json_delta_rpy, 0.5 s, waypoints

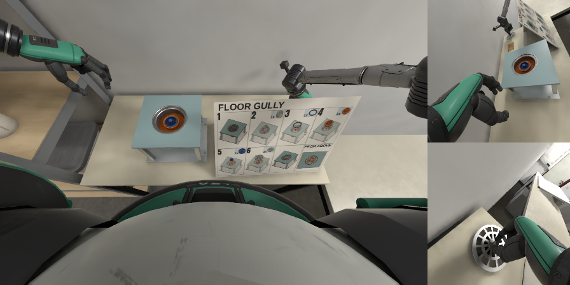R 538 -380 24, 0 0 -100, 17 -99 0, 1, tips 15 35 124, 16 57 125, 7 44 64, -10 41 57, -22 41 52. L 401 341 273, 0 0 -100, -50 87 0, 47, tips 15 -16 125, 24 -78 125, 6 -78 125, -10 -40 66, -21 -39 60. Base. Head 0 62. Camera 82 0 572, 43 0 -90, 0 -100 0

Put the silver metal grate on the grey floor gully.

{"right": {"position": {"x": 0.1, "y": -0.5, "z": 14.1}, "rotation": {"roll": 0.0, "pitch": -0.1, "yaw": -0.1}, "thumb": {"thumb_x": 3.0, "thumb_y": 25.7, "thumb_z": -11.6}, "index": {"index_x": 4.8, "index_y": -26.4, "index_z": -12.9}, "middle": {"middle_x": 0.0, "middle_y": 0.5, "middle_z": -1.6}, "ring": {"ring_x": -0.4, "ring_y": 1.9, "ring_z": -1.8}, "little": {"little_x": 0.0, "little_y": 1.1, "little_z": -1.3}}, "left": {"position": {"x": -0.4, "y": 0.2, "z": 0.1}, "thumb": {"thumb_x": 0.2, "thumb_y": 0.5, "thumb_z": 0.0}, "index": {"index_x": 0.0, "index_y": -0.2, "index_z": 0.0}, "middle": {"middle_x": 0.0, "middle_y": -0.1, "middle_z": 0.0}, "ring": {"ring_x": 0.0, "ring_y": 0.0, "ring_z": -0.1}, "little": {"little_x": -0.5, "little_y": 0.2, "little_z": -0.5}}, "base": {"forward": 0.2, "left": 0.0, "turn_left": 0.0}, "head": {"pan": 0.0, "tilt": -0.1}}
